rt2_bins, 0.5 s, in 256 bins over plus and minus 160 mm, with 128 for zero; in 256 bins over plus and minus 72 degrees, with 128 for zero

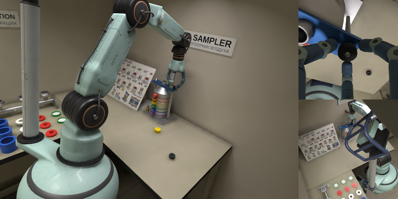R 480 -145 234, 0 0 -100, -44 -90 0, 37, tips 0 -26 146, 22 13 146, -24 12 146. Base. Camera -433 -408 586, 82 36 -43, 44 -89 10

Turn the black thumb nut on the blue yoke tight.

0 128 128 128 128 128 175 182 128 129 128 128 128 128 129 128 128 128 128 128
